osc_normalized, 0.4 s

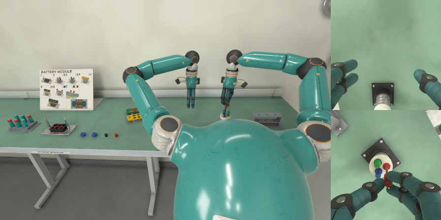R 462 -30 178, -3 3 -100, -85 52 4, 1, tips 0 -10 145, 12 10 146, -12 8 147. L 469 159 177, 0 0 -100, 100 1 0, 85, tips 0 52 146, 12 -50 146, -12 -50 146. Camera -411 143 645, 84 16 -51, 15 -99 -5

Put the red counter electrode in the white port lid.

[-0.002, 0.000, -0.026, 0.000, 0.000, 0.000, 1.00, 0.000, 0.000, 0.000, 0.000, 0.000, 0.000, 0.000, 0.000, 0.000, 0.000, 0.000, 0.000, 0.000, 0.000, 0.000, -0.35, 0.000, 0.000, 0.000, 0.000, 0.000, 0.000, 0.000, 0.000, 0.000]
